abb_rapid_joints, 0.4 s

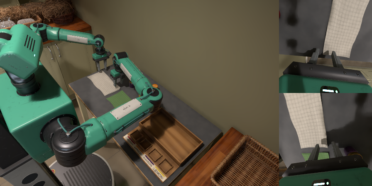R joints 82 1 -87 80 -92 86 -10, 544 148 42, -9 10 -99, 100 -2 -9, 43. L joints 97 62 -106 102 -81 80 -53, 552 360 43, -9 -10 -99, -100 3 9, 43. Torso joints 575. Base. Camera 40 -624 863, 48 52 -71, 76 -65 3
T_ROB_R: MoveAbsJ [82.5,0.7,-87.1,79.5,-91.7,86.4,-10.4], vmax, fine, tool0;
T_ROB_R: g_MoveTo 43.4;
T_ROB_L: MoveAbsJ [97.2,62.3,-105.9,102.3,-81.1,80.2,-53.2], vmax, fine, tool0;
T_ROB_L: g_MoveTo 43.4;
Set_torso [575.4];
Set_base [0.0,0.0,0.0];

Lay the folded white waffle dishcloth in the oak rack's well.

T_ROB_R: MoveAbsJ [80.3,0.0,-88.7,77.6,-93.4,84.3,-10.9], vmax, fine, tool0;
T_ROB_L: MoveAbsJ [94.0,61.4,-106.5,101.2,-82.7,77.3,-54.6], vmax, fine, tool0;
Set_base [-0.1,-0.1,0.0];
